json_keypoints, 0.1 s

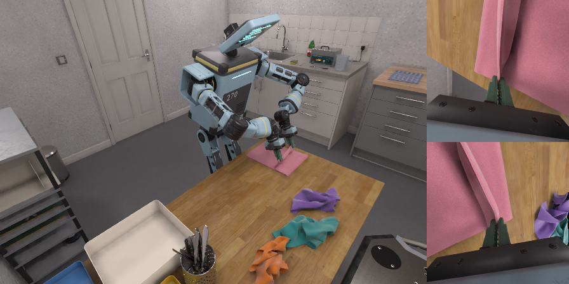R 435 -19 818, 47 0 -88, 88 -1 47, 4. L 412 170 803, 47 0 -88, -88 0 -47, 4. Base. Camera 941 -1040 1651, -60 58 -54, 71 70 -4
{"right": {"points": [378.9, -18.6, 923.7, 424.2, -18.5, 812.0, 445.5, -18.7, 823.2]}, "left": {"points": [354.7, 170.5, 908.8, 401.0, 170.3, 797.4, 422.2, 170.3, 808.8]}, "base": [0.0, 0.0, 0.000]}

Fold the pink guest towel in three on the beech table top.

{"right": {"points": [372.6, -18.6, 901.8, 420.2, -18.7, 791.2, 437.8, -18.9, 800.6]}, "left": {"points": [348.1, 170.5, 893.7, 396.5, 170.3, 783.4, 414.1, 170.3, 792.9]}, "base": [0.0, 0.1, 0.000]}
